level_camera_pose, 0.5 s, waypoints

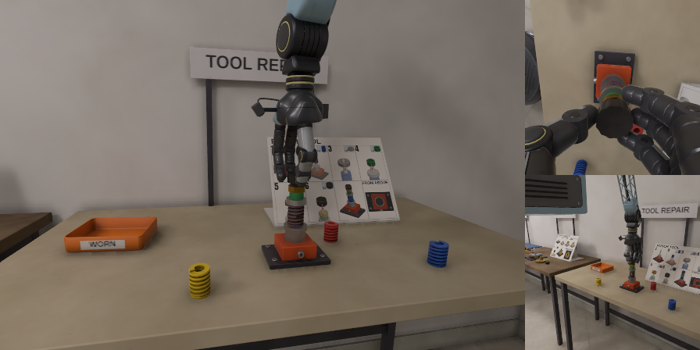R 78 105 594, 0 100 1, -21 0 98, 37, tips 0 -29 176, 30 19 176, 0 32 179, -30 18 176. Camera 1124, 0 18 98, 100 -1 0
R519526398500600501479500598037t500500500i500500500m500500500r500500500

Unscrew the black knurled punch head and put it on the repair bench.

R520526399500600500403500524022t500514496m500487497r500501500
